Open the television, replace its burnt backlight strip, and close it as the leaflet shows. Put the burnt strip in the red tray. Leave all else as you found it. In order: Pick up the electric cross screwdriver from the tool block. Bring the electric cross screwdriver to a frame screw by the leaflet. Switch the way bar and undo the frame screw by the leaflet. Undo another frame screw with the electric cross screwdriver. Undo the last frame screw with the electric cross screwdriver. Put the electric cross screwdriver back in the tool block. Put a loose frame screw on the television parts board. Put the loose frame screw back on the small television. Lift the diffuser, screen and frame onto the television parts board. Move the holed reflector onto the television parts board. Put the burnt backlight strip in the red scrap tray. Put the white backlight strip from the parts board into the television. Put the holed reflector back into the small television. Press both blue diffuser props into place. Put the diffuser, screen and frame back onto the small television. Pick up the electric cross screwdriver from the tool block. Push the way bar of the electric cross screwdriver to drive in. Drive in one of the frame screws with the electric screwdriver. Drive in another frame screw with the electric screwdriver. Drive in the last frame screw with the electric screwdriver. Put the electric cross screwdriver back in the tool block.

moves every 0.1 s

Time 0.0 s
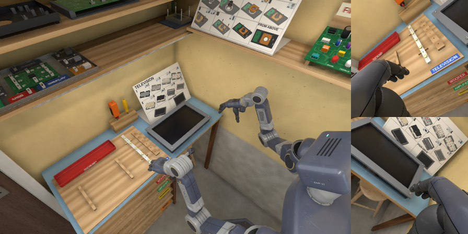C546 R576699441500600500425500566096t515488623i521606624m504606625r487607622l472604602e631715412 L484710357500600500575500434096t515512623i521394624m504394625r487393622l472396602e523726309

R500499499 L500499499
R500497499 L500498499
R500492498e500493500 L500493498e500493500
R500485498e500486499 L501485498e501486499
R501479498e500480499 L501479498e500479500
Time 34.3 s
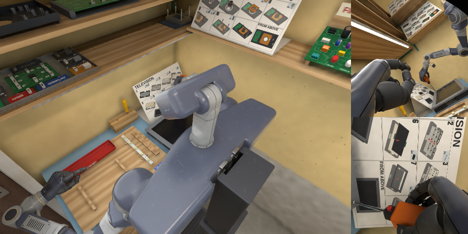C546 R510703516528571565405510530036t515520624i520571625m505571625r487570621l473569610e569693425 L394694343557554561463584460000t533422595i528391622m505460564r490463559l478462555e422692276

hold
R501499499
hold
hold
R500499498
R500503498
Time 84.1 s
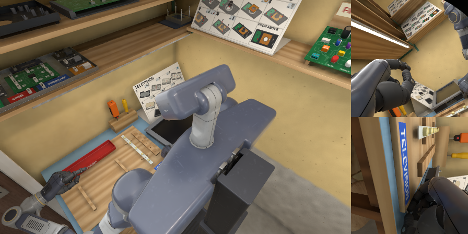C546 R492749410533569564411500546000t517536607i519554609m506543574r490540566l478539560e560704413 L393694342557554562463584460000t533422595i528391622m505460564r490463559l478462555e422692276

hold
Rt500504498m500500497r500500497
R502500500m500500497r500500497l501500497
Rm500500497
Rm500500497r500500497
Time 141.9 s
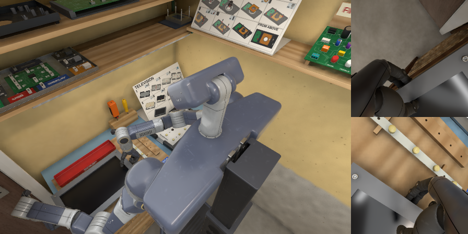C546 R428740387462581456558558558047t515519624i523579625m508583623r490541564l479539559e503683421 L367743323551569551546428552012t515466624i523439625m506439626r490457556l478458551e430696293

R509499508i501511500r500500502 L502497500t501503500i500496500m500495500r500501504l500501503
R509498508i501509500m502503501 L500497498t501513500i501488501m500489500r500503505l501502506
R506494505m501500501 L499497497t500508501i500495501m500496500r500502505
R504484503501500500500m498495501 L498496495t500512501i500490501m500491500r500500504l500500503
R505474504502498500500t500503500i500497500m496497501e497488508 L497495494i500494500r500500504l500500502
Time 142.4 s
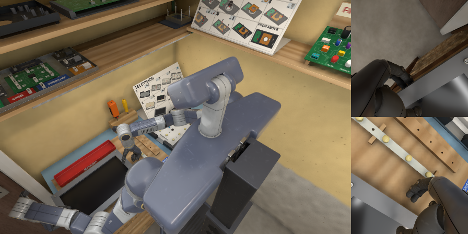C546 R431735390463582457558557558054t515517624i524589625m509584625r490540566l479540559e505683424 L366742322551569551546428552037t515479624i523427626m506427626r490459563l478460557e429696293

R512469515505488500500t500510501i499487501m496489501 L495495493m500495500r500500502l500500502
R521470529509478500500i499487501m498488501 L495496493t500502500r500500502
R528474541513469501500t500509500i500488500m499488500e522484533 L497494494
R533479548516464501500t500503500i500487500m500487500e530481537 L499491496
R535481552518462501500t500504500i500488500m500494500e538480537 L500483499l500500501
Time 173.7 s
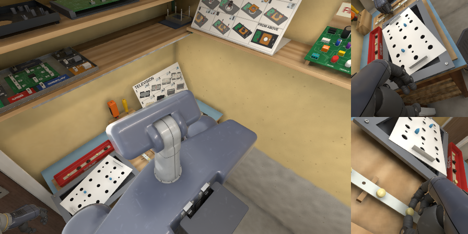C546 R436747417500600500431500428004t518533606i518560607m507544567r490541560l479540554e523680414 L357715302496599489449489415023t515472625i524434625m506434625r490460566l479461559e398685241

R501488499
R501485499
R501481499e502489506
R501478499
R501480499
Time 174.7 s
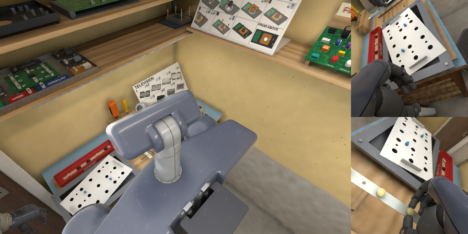C546 R436734417500600500431500428004t518533606i518559607m507544567r490541559l479540554e525674417 L357715302496599489449489415023t515472625i524434625m506434625r490460566l479461559e398685240

R502500500500501500500
R505498501500506500500
R510498502500513500500
R515498503501521499500
R519497504501526499500e535500494
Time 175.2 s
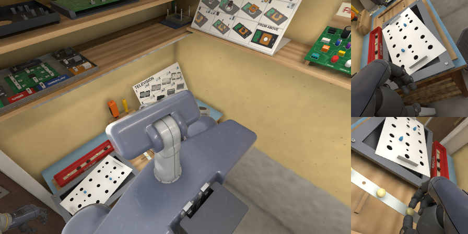C546 R439733418501600501418501442004t518533606i518559607m507544567r490541559l479540554e533675416 L357715302496599489449489415023t515472625i524434625m506434625r490460566l479461559e398685240

R522497505501530500500e538498492
R524498505501532500500e538499489
R524498505500532500500e535500487
R525498507500532499500
R528498511500533499500
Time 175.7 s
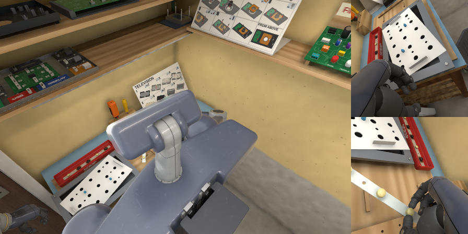C546 R452732421502600501400502497004t518533606i518559607m507544567r490541559l479540554e553675409 L357715302496599489449489415023t515472625i524434625m506434625r490460566l479461559e398685241

R531499515501533499500
R534499519501532499500
R534498521501531499500
R531499519500527499500
R526499516500522499500
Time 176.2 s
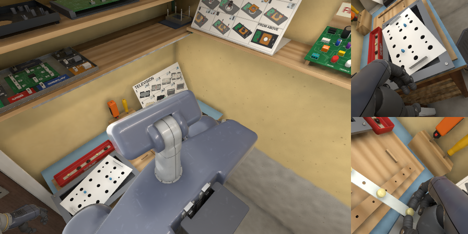C546 R469732431504600500415503553004t518533606i518560607m507544567r490541559l479540554e566680397 L357715302496599489449489415023t515472625i524434625m506434625r490460566l479461559e398685241

R518499511501515499500
R511500507501510500500e503502495
R506500504e501500499
Re499500501
R501500499500500499500
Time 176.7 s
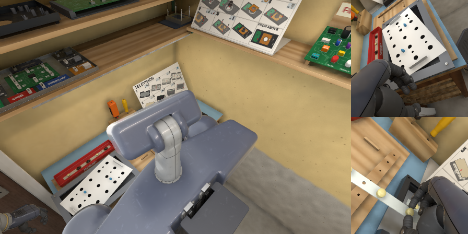C546 R475732435504600500425503566004t518533606i518560607m507544567r490541559l479540554e568682394 L357715302496599489449489415023t515472625i524434625m506434625r490460566l479461559e398685241

hold
hold
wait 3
R500500500
hold
hold
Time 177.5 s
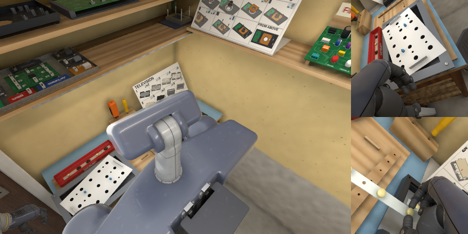C546 R475732435505600500425503566004t518533606i518560607m507544567r490541559l479540554e567682394 L357715302496599489449489415023t515472625i524434625m506434625r490460566l479461559e398685241

hold
B500497500
B501486500
B501472501
B502458501
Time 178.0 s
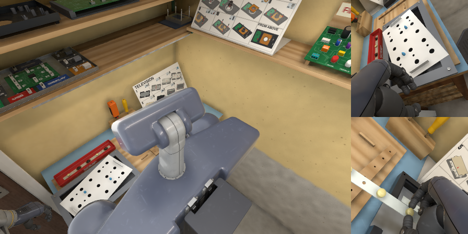C546 R479731440505600501425503566004t518533606i518560607m507544567r490541559l479540554e571682398 L362716306497599490449490415023t515472625i524434625m506434625r490460566l479461559e402685245

B502449501
B502443501
B502443501
R499498497 B503447501
B502455501
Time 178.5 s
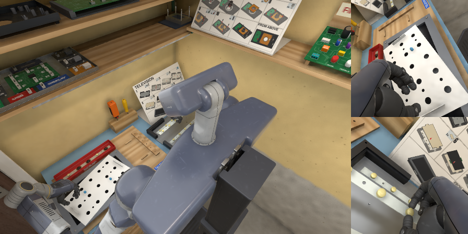C546 R500732463504600500425503566004t518533606i518560607m507544567r490541559l479540554e591682421 L383715330496599489449489415023t515472625i524434625m506434625r490460566l479461559e422685266

B501466501
B501480500
hold
hold
hold
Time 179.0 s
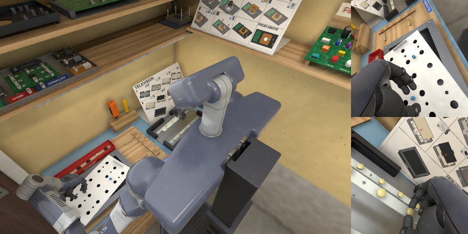C546 R504732468505600501425503566004t518533606i518560607m507544567r490541559l479540554e597682428 L387715334496599489449489415023t515472625i524434625m506434625r490460566l479461559e428685274

hold
hold
Ri501496499l500501500
hold
hold
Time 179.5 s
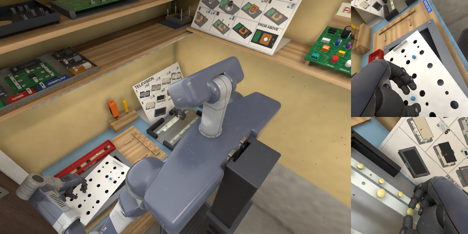C546 R504732468505600500425503566004t518532606i519559608m507544567r490541559l478541554e597682428 L387715335496599489449489415023t515472625i524434625m506434625r490460566l479461559e428685274

hold
R499509497501500500500
R498519497
R498525497501501500500
R499525498
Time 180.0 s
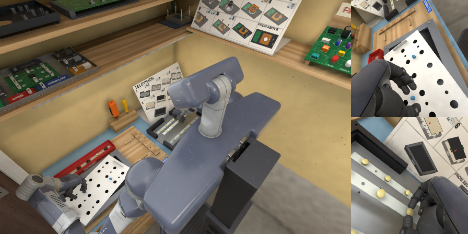C546 R503740467505600502425503566004t518532606i519559608m507544567r490541559l478541554e596686426 L387715335496599489449489415023t515472625i524434625m506434625r490460566l479461559e428685274

R500521498501500501500
R501514499
R501507500
hold
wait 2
R501499499
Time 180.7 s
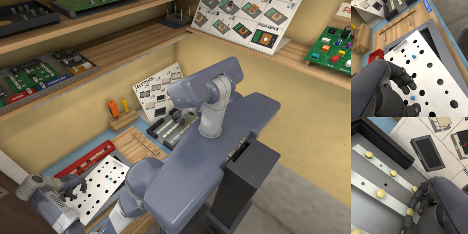C546 R503746467504600502425501566004t518532606i519559608m507544567r490541559l478541554e595689423 L387715334496599489449489415023t515472625i524434625m506434625r490460566l479461559e428685274

hold
R502501501500501500500
R502503503
R502504502
R501504500
R501504499
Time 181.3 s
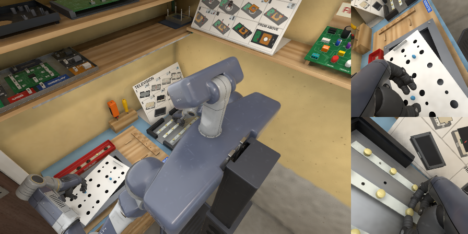C546 R503748468504600502426502567004t518532606i519559608m507544567r490541559l478541554e595689422 L387715334496599489449489415023t515472625i524434625m506434625r490460566l479461559e428685274

R501503499
R501503500
R501503500t500501500i500497498
R501503500i500499500
Rt500499500i500501500
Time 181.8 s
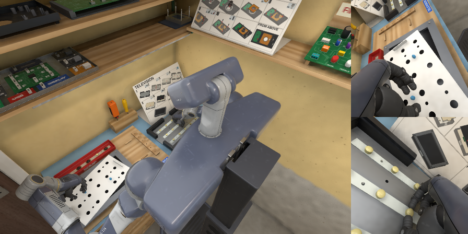C546 R503749468504600502426501567004t518532607i518559607m507544567r490541559l478541554e594690422 L387715334496599489449489415023t515472625i524434625m506434625r490460566l479461559e428685274

Rt500497500i500503500
R501500500t500496500i500504501
R501493500t500495501i500505501
R500484499t499494500i498509501m500500503r500500502l500499502e502493507
R500474499t499497500i498506500m500500505l500499504e503489510
